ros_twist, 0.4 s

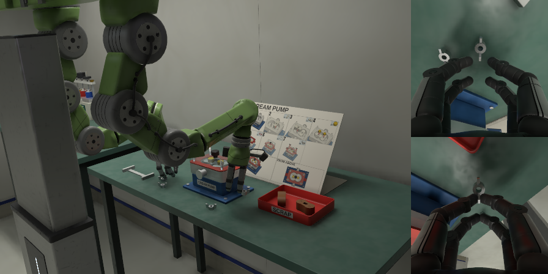R 420 -162 927, -10 14 -99, -81 -59 0, 0, tips 19 -8 146, 18 8 146, -18 6 147, -18 -5 147. L 432 204 887, 10 -14 -99, 82 58 0, 21, tips 18 19 147, 18 -18 147, -18 -18 146, -18 18 146. Base. Camera -444 -1004 1465, 64 71 -29, 73 -68 -7

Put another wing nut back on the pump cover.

right_twist: {linear: {x: 0.083, y: 0.094, z: 0.168}, angular: {x: 0.00, y: 0.00, z: 0.00}}
right_gripper: {position: 0.000}
right_thumb: {thumb_x: 0.000, thumb_y: 0.001, thumb_z: -0.002}
right_index: {index_x: 0.000, index_y: -0.001, index_z: -0.001}
right_middle: {middle_x: 0.000, middle_y: -0.001, middle_z: -0.001}
right_ring: {ring_x: 0.000, ring_y: 0.000, ring_z: 0.000}
left_twist: {linear: {x: 0.000, y: 0.000, z: -0.028}, angular: {x: -0.01, y: -0.01, z: 0.00}}
left_gripper: {position: 0.010}
left_thumb: {thumb_x: 0.000, thumb_y: -0.015, thumb_z: 0.000}
left_index: {index_x: 0.000, index_y: 0.019, index_z: -0.001}
left_middle: {middle_x: 0.000, middle_y: 0.020, middle_z: -0.001}
left_ring: {ring_x: 0.000, ring_y: -0.019, ring_z: -0.002}
cmd_vel: {linear: {x: 0.000, y: 0.000}, angular: {z: 0.000}}
